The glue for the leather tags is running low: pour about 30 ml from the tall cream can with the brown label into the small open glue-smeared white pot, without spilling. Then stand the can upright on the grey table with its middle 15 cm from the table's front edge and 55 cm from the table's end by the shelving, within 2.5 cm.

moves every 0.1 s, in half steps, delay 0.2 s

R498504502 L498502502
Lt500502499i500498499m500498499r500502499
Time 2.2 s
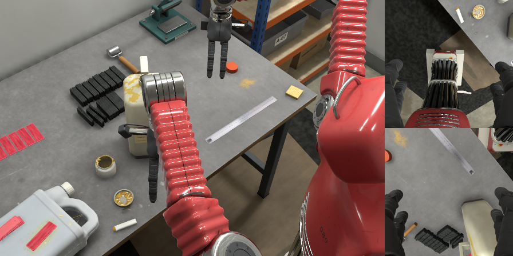C550 R531730517500600500494500400126t518426647i518574647m482574647r482426647e612665518 L496706397500600500506500600126t518574647i518426647m482426647r482574647e520661322

Lt500510495i500490495m500490495r500510495
Lt500519488i500480489m500480489r500520489
Lt500523483i500475484m500475484r500525484
Lt500518485i500480486m500480486r500520486
hold
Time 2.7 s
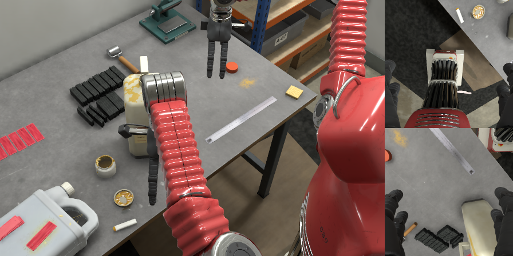C550 R531730517500600500494500400126t518426647i518574647m482574647r482426647e612665518 L496706397500600500506500600126t518587639i518413640m482413640r482587640e520661322

hold
hold
L496506504
L487514511505500506500
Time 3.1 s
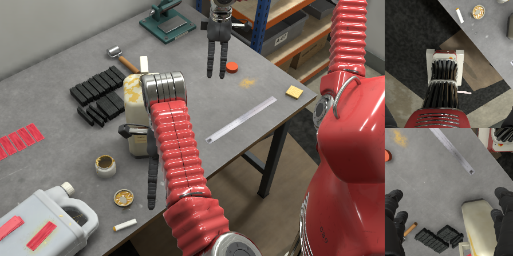C550 R531730517500600500494500400126t518426647i518574647m482574647r482426647e612665518 L496706397500600500506500600126t518601627i518398629m482398629r482602629e520661322

L474524518509502513500
L460536526514504521500
L453544534518508526500
L453546540521512528500
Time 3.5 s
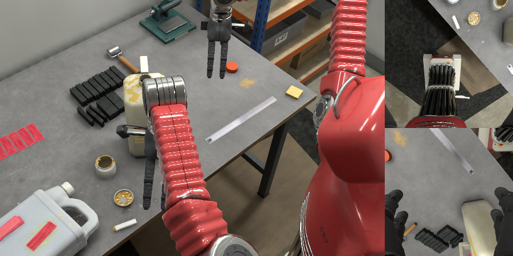C550 R531730517500600500494500400126t518426647i518574647m482574647r482426647e612665518 L493709400493600504507496600126t518601627i518398629m482398629r482602629e519662322

L458540542522514526500
L464538541522518524500
L468536541522520522500
L476532540520522520500
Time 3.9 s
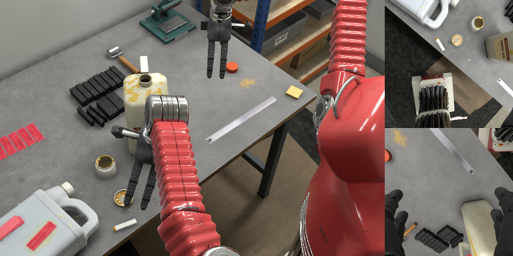C550 R531730517500600500494500400126t518426647i518574647m482574647r482426647e612665518 L483717408476595521518483597126t518601627i518398629m482398629r482602629e517667319

L480532542520526520500
L488530541518528518500
L491530539518528516500
L493528537515528515500
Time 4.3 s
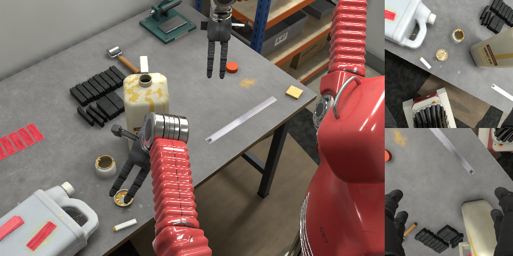C550 R531730517500600500494500400126t518426647i518574647m482574647r482426647e612665518 L478723417468586539538474589126t518601627i518398629m482398629r482602629e513674316

L495530537515530515500
L497530534515530515500e490538477
L499530532516530517500e492534479
L499532530514530517500e490542479
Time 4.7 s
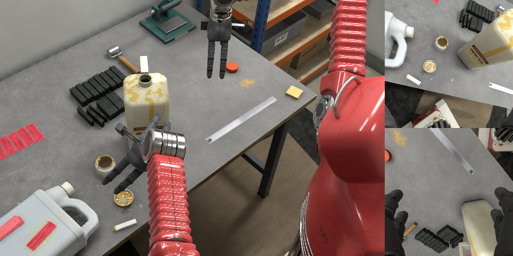C550 R531730517500600500494500400126t518426647i518574647m482574647r482426647e612665518 L477729425469577555559470575126t518601627i518398629m482398629r482602629e510682314

L499534530514530517500e490548483
L497534528514530517500
L496534526514528519500
L496536526516528519500
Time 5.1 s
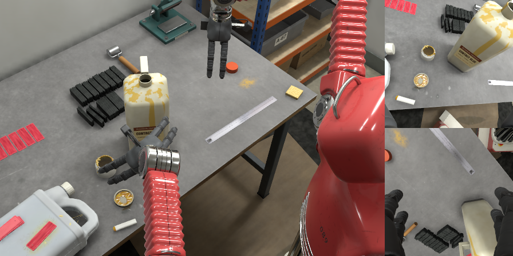C550 R531730517500600500494500400126t518426647i518574647m482574647r482426647e612665518 L477735432474566571579473554126t518601627i518398629m482398629r482602629e508693312

L496540526516526521500
L494540525516524523500
L492544525516522525500
L492548527518520524500
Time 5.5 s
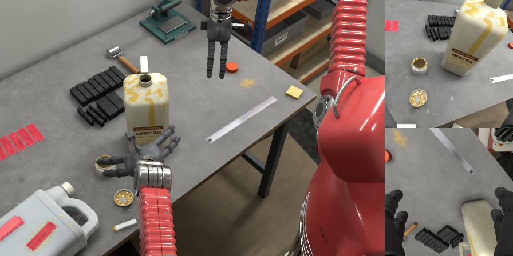C550 R531730517500600500494500400126t518426647i518574647m482574647r482426647e612665518 L477741437479556580590480537126t518601627i518398629m482398629r482602629e507702312

L490550527520518524500
L491554529522514526500
L491556531524510526500
L497554536528506522500
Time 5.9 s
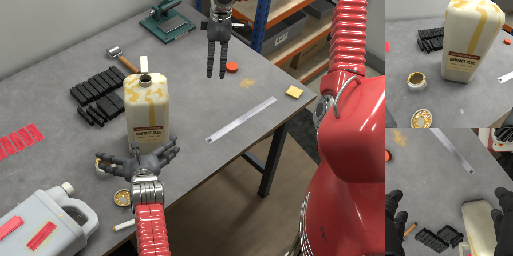C550 R531730517500600500494500400126t518426647i518574647m482574647r482426647e612665518 L475752443483538591598495520126t518601627i518398629m482398629r482602629e507718313

L506550542530504517500
L522540544533506509500
L534526543534508503500
L535518535528508497500
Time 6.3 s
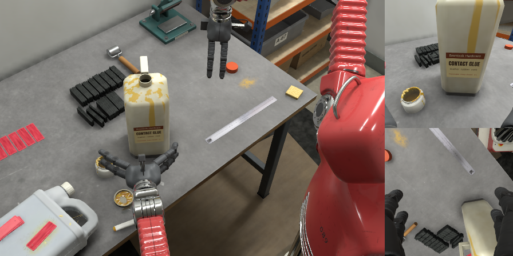C550 R531730517500600500494500400126t518426647i518574647m482574647r482426647e612665518 L476760451483519597599504517126t518601627i518398629m482398629r482602629e508726318

L528510524520508496500
L517504515
L505504508504502500500
L498504502
